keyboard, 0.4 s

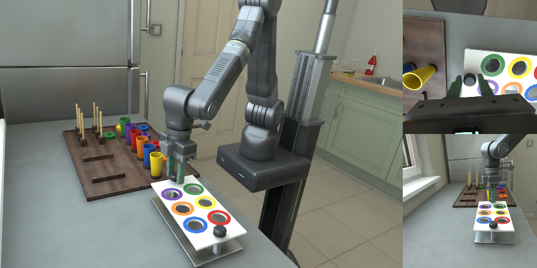R -31 444 735, 0 100 0, 64 0 -77, 38. Base. Camera 523, 4 39 92, 100 -9 0

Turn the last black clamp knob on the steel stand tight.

> q1 x38
